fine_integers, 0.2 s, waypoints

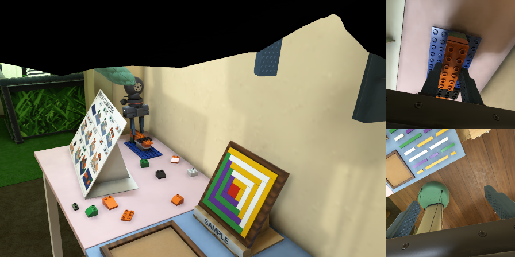R 599 -433 618, 0 0 -100, 0 -100 0, 110. L 716 753 71, 4 -17 -98, 96 26 0, 31. Base. Camera 423 -633 672, 35 86 -38, 93 -35 6
59887,-43337,61801,-31416,-2,32,11000,71603,75272,7111,18206,23848,-1630,3059,0,0,0

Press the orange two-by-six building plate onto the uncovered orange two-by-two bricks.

59845,-43430,61792,-31407,-1,39,11000,71469,75174,6199,18226,23861,-1625,2069,-3,-8,-1
